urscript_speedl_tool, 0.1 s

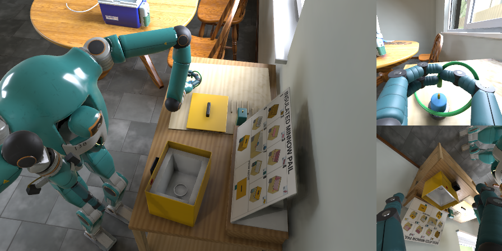R -258 719 395, 25 95 19, -60 0 80, 126, tips 0 -75 146, 12 74 147, -12 74 147. L 22 1028 1190, 37 2 93, 93 3 -37, 0, tips 0 10 130, 12 -3 130, -12 -8 130. Base. Camera 1942, 0 77 64, 100 0 0

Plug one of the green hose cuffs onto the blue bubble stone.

speedl(in_tool([0.000, 0.000, 0.000, 0.00, 0.00, 0.00]), a=5) # right
rq_move(0) # right
set_thumb([0.000, 0.000, 0.000]) # right
set_index([0.000, 0.000, 0.000]) # right
set_middle([0.000, 0.000, 0.000]) # right
speedl(in_tool([0.000, 0.000, 0.000, 0.00, 0.00, 0.00]), a=5) # left
rq_move(255) # left
set_thumb([0.000, 0.000, 0.000]) # left
set_index([0.000, 0.000, 0.000]) # left
set_middle([0.000, 0.000, 0.000]) # left
set_base([0.000, 0.000, 0.00])
